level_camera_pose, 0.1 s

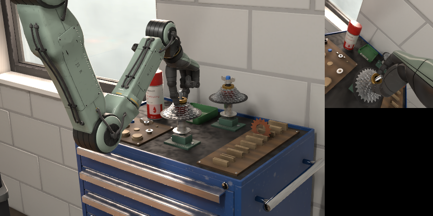R 34 507 1552, 0 100 1, 54 -1 84, 21, tips 19 29 149, 20 83 150, 8 54 83, -14 51 75. Base. Camera 656, -2 33 94, 100 5 0
R509627638500600501554499584021t500500500i500500500m500500500r500500500 B500500500

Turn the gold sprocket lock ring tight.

R508627638500600500554500584027t500496500i500505500r500499500
